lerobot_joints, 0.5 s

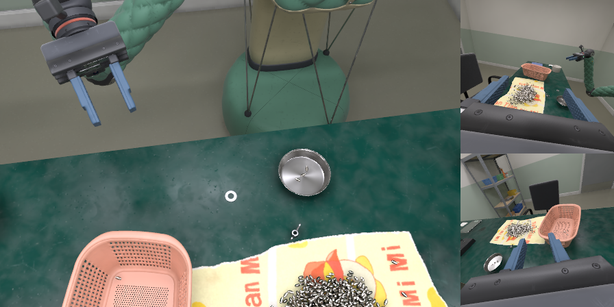R joints 13 44 34 131 -110 82 2, 615 -526 261, 89 30 -34, 31 -95 -3, 44. L joints 61 42 -39 98 126 -54 129, 836 126 303, 13 -99 -7, -99 -12 -8, 110. Torso joints 455. Camera 976 -417 759, -47 9 -88, 15 99 2
{"right_j1.pos": 13.3, "right_j2.pos": 43.8, "right_j3.pos": 34.4, "right_j4.pos": 131.2, "right_j5.pos": -110.4, "right_j6.pos": 82.5, "right_j7.pos": 2.0, "right_grip.pos": 40, "left_j1.pos": 60.6, "left_j2.pos": 41.9, "left_j3.pos": -38.8, "left_j4.pos": 97.9, "left_j5.pos": 126.2, "left_j6.pos": -53.5, "left_j7.pos": 129.2, "left_grip.pos": 100, "t1.pos": 455.0}

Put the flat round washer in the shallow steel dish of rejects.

{"right_j1.pos": 14.6, "right_j2.pos": 46.6, "right_j3.pos": 19.0, "right_j4.pos": 135.9, "right_j5.pos": -128.2, "right_j6.pos": 91.9, "right_j7.pos": 23.7, "right_grip.pos": 40, "left_j1.pos": 60.7, "left_j2.pos": 41.9, "left_j3.pos": -38.8, "left_j4.pos": 97.9, "left_j5.pos": 126.2, "left_j6.pos": -53.5, "left_j7.pos": 129.2, "left_grip.pos": 100, "t1.pos": 455.1}
